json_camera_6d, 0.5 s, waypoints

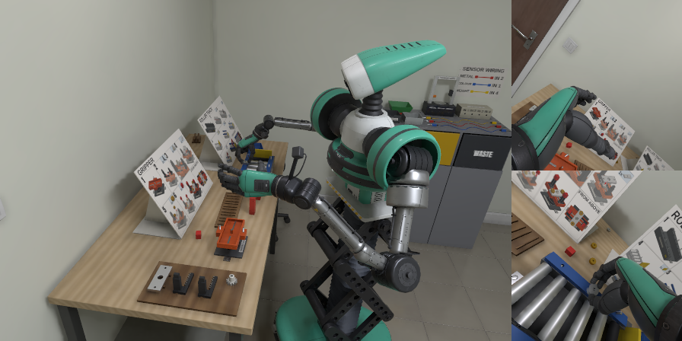R -50 -47 1722, -2 89 46, -100 -2 -1, 17, tips 14 30 124, 24 63 125, 6 62 124, -10 41 57, -21 40 52. L -40 -13 1007, -36 -35 86, 93 -12 34, 96, tips 15 12 123, 21 -106 124, 4 -106 125, -13 -107 122, -28 -104 102. Base. Camera 1686, 3 -88 -47
{"right": {"position": [-0.050, -0.047, 1.722], "rotation": [-0.001, 0.465, -0.885, -1.000, -0.020, -0.010], "gripper": 0.017, "thumb": [0.014, 0.030, 0.124], "index": [0.024, 0.063, 0.125], "middle": [0.006, 0.062, 0.124], "ring": [-0.010, 0.041, 0.057], "little": [-0.021, 0.040, 0.052]}, "left": {"position": [-0.040, -0.013, 1.007], "rotation": [0.015, -0.929, -0.370, 0.932, -0.122, 0.342], "gripper": 0.096, "thumb": [0.015, 0.012, 0.123], "index": [0.021, -0.106, 0.124], "middle": [0.004, -0.106, 0.125], "ring": [-0.013, -0.107, 0.122], "little": [-0.028, -0.104, 0.102]}, "base": [0.000, 0.000, 0.000]}

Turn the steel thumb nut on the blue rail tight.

{"right": {"position": [-0.051, -0.047, 1.720], "rotation": [-0.877, 0.206, -0.434, -0.480, -0.415, 0.773], "gripper": 0.002, "thumb": [0.018, 0.048, 0.118], "index": [0.022, 0.055, 0.123], "middle": [0.006, 0.057, 0.122], "ring": [-0.010, 0.042, 0.056], "little": [-0.021, 0.042, 0.051]}, "left": {"position": [-0.041, -0.012, 1.007], "rotation": [0.014, -0.929, -0.370, 0.932, -0.122, 0.342], "gripper": 0.096, "thumb": [0.015, 0.012, 0.123], "index": [0.021, -0.106, 0.124], "middle": [0.004, -0.106, 0.125], "ring": [-0.013, -0.107, 0.122], "little": [-0.028, -0.104, 0.102]}, "base": [0.000, 0.000, 0.000]}
